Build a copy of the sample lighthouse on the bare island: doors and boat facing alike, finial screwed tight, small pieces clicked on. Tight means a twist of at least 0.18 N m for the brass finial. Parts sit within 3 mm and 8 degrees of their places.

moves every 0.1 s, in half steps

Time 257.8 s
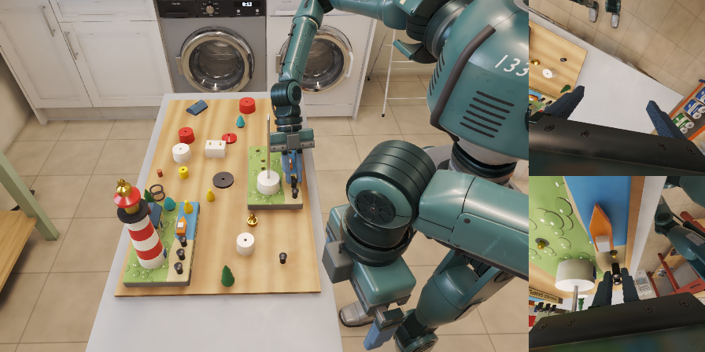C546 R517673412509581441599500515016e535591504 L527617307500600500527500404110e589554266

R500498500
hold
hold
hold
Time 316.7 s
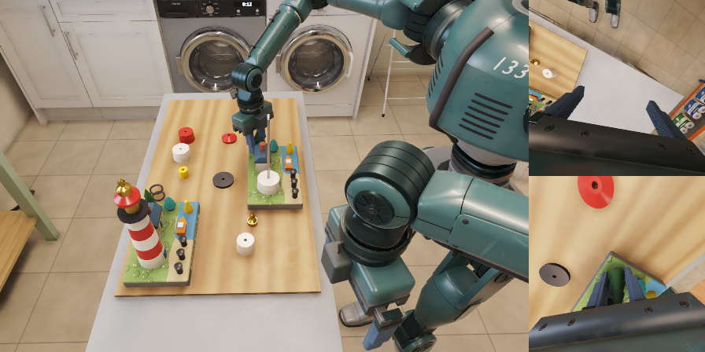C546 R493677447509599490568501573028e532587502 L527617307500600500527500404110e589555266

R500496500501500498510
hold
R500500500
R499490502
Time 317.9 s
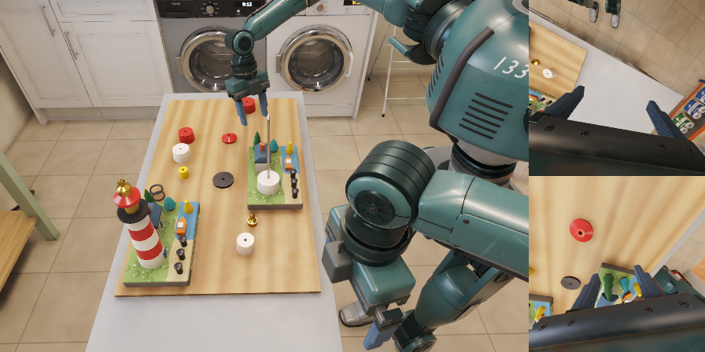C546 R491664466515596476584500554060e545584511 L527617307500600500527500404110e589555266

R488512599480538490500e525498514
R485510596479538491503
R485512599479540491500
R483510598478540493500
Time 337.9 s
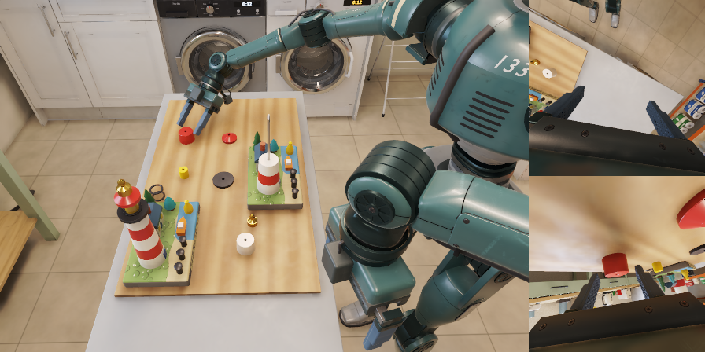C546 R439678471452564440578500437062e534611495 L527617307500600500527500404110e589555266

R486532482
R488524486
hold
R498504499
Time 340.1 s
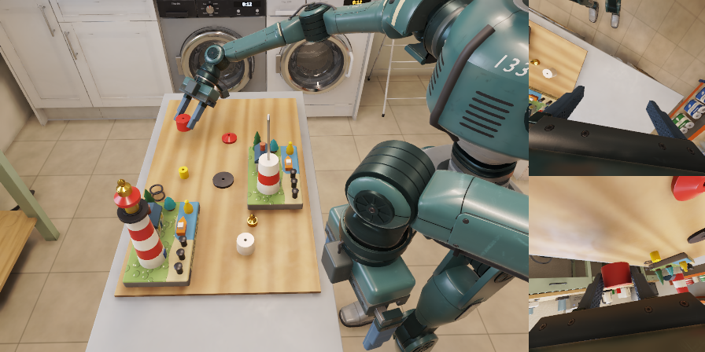C546 R438669468452564440578500438046e535608498 L527617307500600500527500404110e589555266

R550452457500486500500e533458545
R568438444500482500500
R579426432498478499500
R583422427498476499500
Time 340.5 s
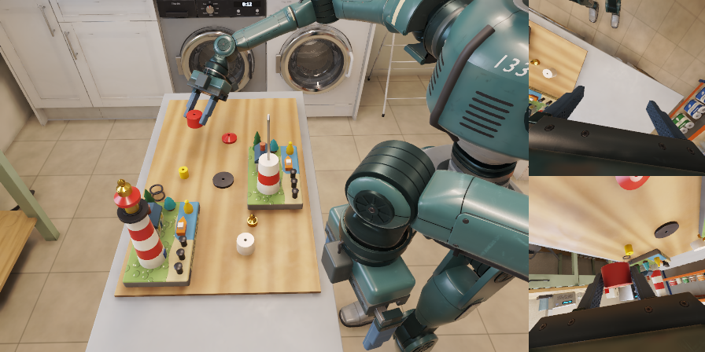C546 R451657457459564435585500447046e542598507 L527617307500600500527500404110e589555266

R581420426500476500500
R580420428500476500500
R581420426500476500500
R583418427498474499500
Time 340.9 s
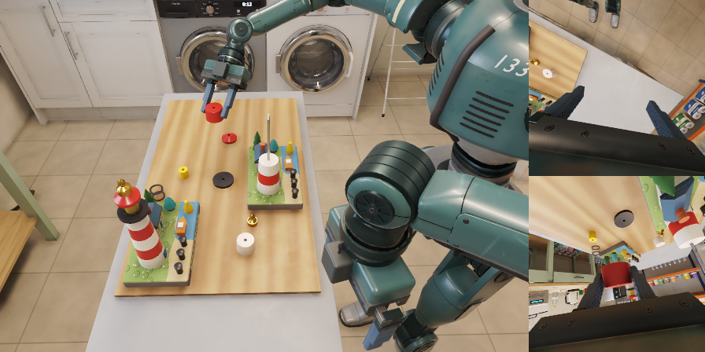C546 R467641441470564429592501462046e549590513 L527617307500600500527500404110e589555266

R582418429498474499500
R582420429500476500500
R580420428500476500500
R580420428500476500500
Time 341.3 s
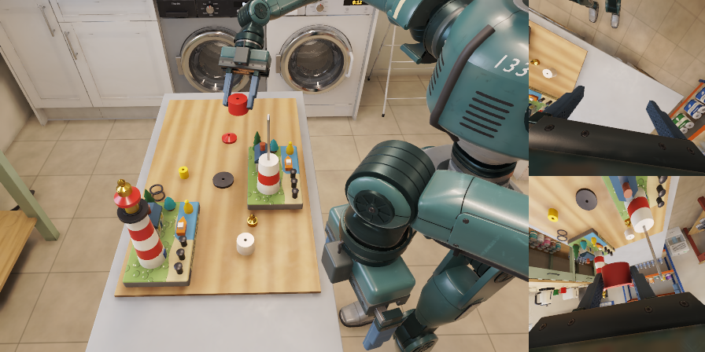C546 R484624426483564425598500478046e551586514 L527617307500600500527500404110e589555266

R578424431500476500500
R570436438500478500500
R552468454498484499500
R532498471498490499500
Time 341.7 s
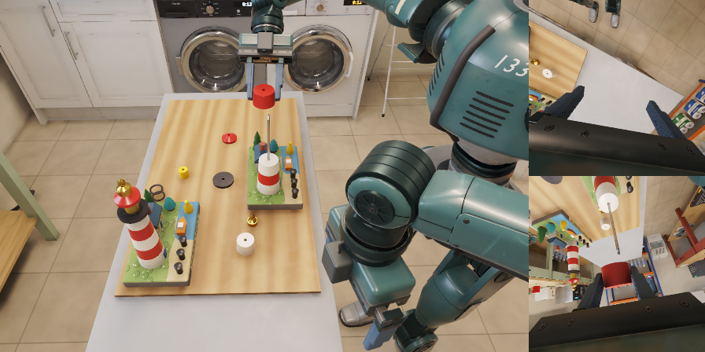C546 R498612413494564424600500492046e548586513 L527617307500600500527500404110e589555266

R514508488
hold
hold
hold
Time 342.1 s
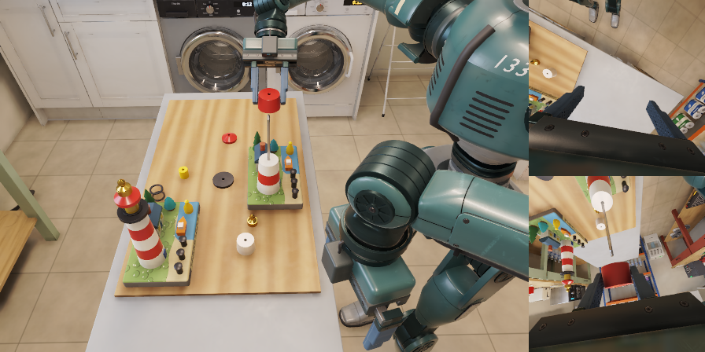C546 R500613412496564423600500494046e548586513 L527617307500600500527500404110e589555266

R498514499e498496499
R498526499e500496500
R497528500
R499526502
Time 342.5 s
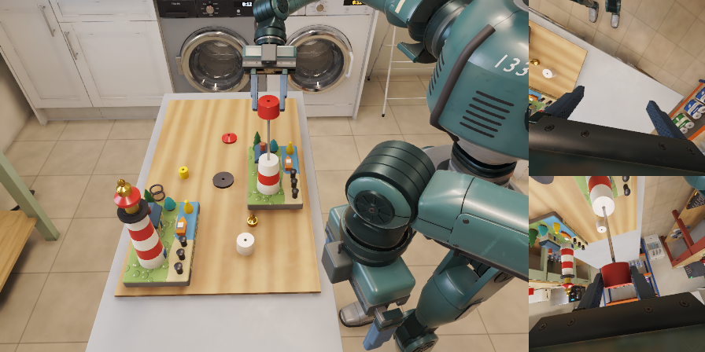C546 R500618412496564423600500494046e548586513 L527617307500600500527500404110e589554266

R500526500
R500532500
R500550500
R500570500
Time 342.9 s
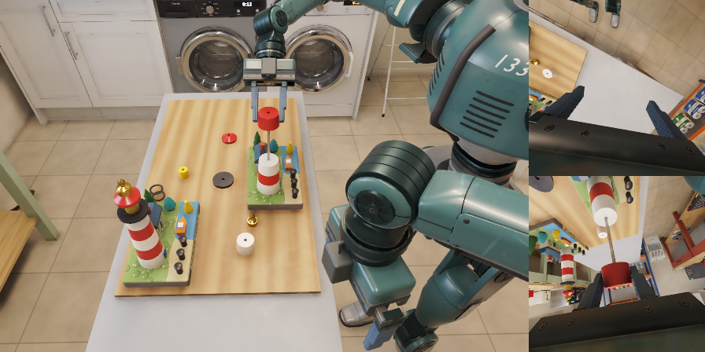C546 R500627412496564423600500494046e548587513 L527617307500600500527500404110e589554266

R500588500
R500598500
R502590501
R500574500
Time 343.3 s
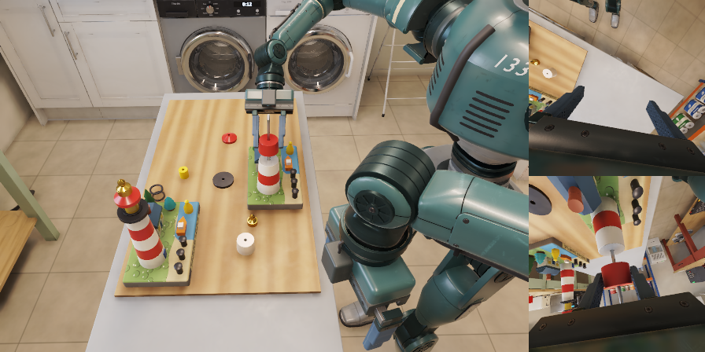C546 R500646412496564423600500494046e547592511 L527617307500600500527500404110e589554266

R500552500
R501534498
R502516501
hold
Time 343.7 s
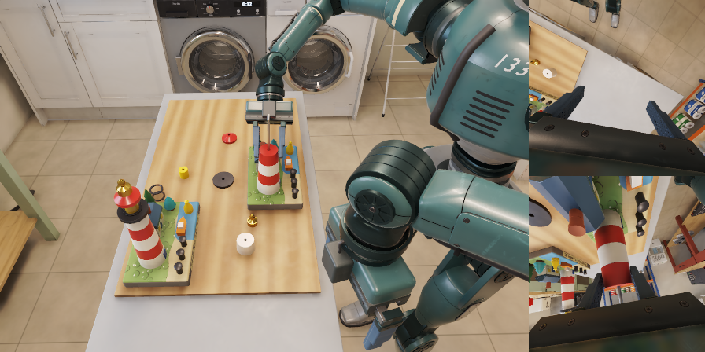C546 R500651412495564423600500494046e546595510 L527617307500600500527500404110e589554266

R500502500
hold
R500502500500500500514
R500502500500500500510
R500502500
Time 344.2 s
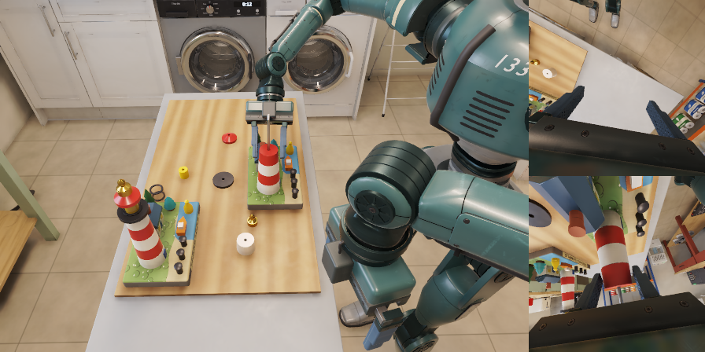C546 R500652412495564423600500494056e546595510 L527617307500600500527500404110e589554266

hold
R500498503
R502488517
R502478537
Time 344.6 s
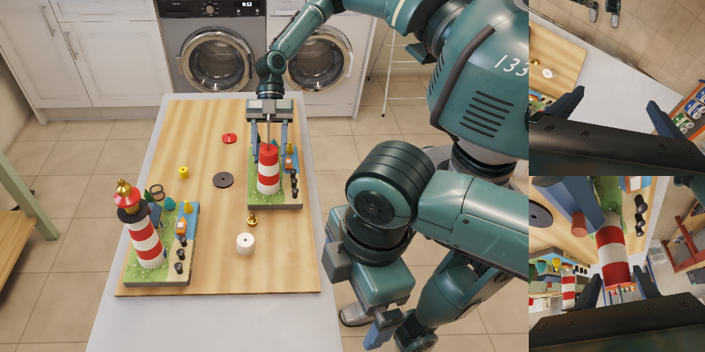C546 R500650414496564423600500494056e547595511 L527617307500600500527500404110e589554266

R502464560
R502452564500504500500
R499438524500520500500
R493432472500534500500
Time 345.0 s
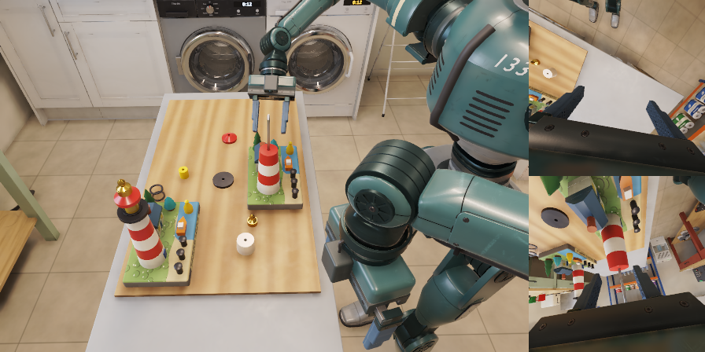C546 R500640422488564424599500485056e555586516 L527617307500600500527500404110e589554266

R491436443501538498500
R488442436501538498500
R490450434500538500504
R489454432500540500500
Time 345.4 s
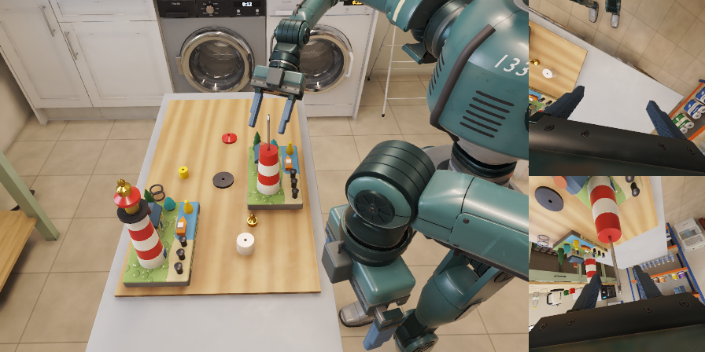C546 R498628409469565430592500460060e551588514 L527617307500600500527500404110e589554266

R489458432500540500500e430532457
R486462422499542502500
R486470412500546503500
R487484405499548502500
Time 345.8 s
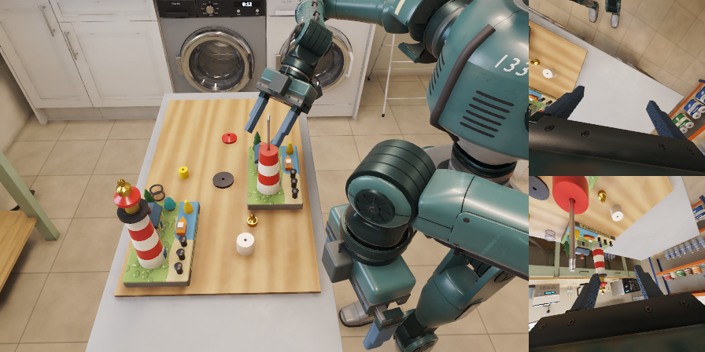C546 R496621391449564443575501434060e533597500 L527617307500600500527500404110e589554266

R489504406499548502500
R490542420500542500503
R494576438500536500500
R496606462500528500496e501566436
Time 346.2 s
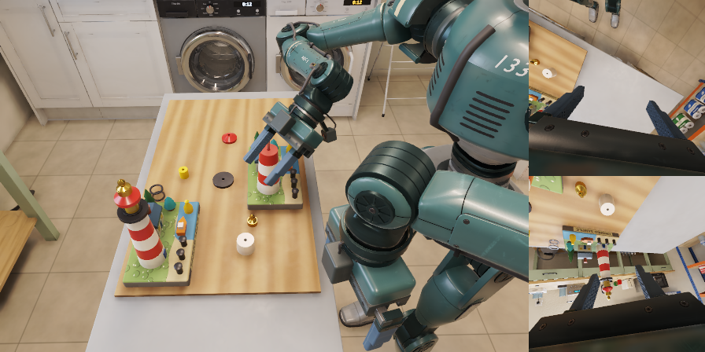C546 R494631376435564459554500416062e518611472 L527617307500600500527500404110e589554266

R497622480500520500500e519562469
R498630496500514500500e530558490
R499630502500510500500e536556499
R497622500500508500500e534550498
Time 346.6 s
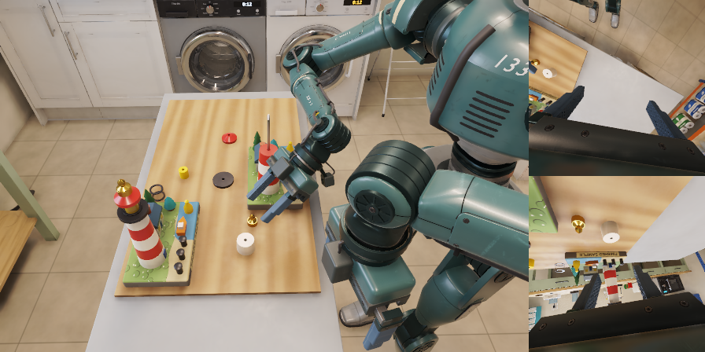C546 R494658374431564466545500411058e523623468 L527617307500600500527500404110e589554266

R494612498500506500500e529542495
R490582497e518526493
R488554496500502500500
R490526497
